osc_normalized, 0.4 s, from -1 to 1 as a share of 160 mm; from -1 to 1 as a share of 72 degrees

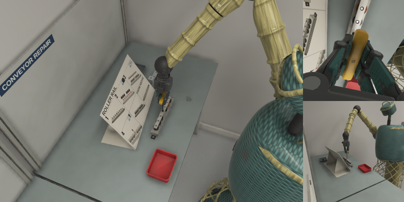R 625 -77 1029, -1 3 -100, -97 -25 1, 16. Base. Camera 140 669 2128, 37 -50 -78, -82 -58 -2

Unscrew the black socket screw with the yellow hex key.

[0.001, -0.003, -0.034, 0.000, 0.000, -0.002, 0.99, 0.000, 0.000, 0.000]
